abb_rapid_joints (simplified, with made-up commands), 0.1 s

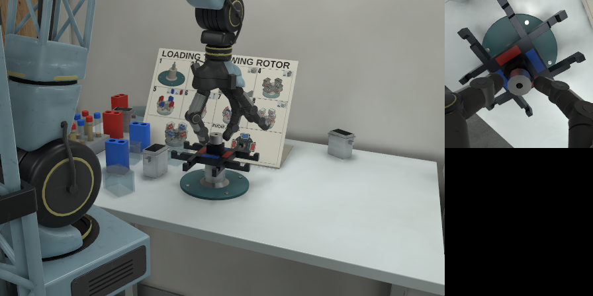R joints -5 7 3 124 -1 49 24, 534 67 135, 0 0 -100, 97 -26 0, 39, tips 0 -33 176, 30 125 157, 0 30 179, -30 122 159. Torso joints 355. Base. Camera -278 -663 514, 70 61 -36, 67 -74 3
MoveAbsJ [-5.0,7.3,3.3,124.3,-0.6,48.7,23.8], v10, fine, tool0;
g_MoveTo 39.4;
Set_thumb [0.0,-32.5,176.1];
Set_index [30.3,124.8,156.9];
Set_middle [0.0,30.2,178.5];
Set_ring [-30.3,121.9,159.5];
Set_torso [355.2];
Set_base [0.0,0.0,0.0];

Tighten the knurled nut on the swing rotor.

MoveAbsJ [-3.7,7.3,4.6,124.3,-0.9,48.7,9.0], v60, fine, tool0;
g_MoveTo 39.3;
Set_thumb [0.0,-32.5,176.0];
Set_index [30.3,124.9,157.1];
Set_middle [0.0,30.7,178.5];
Set_ring [-30.3,126.2,155.3];
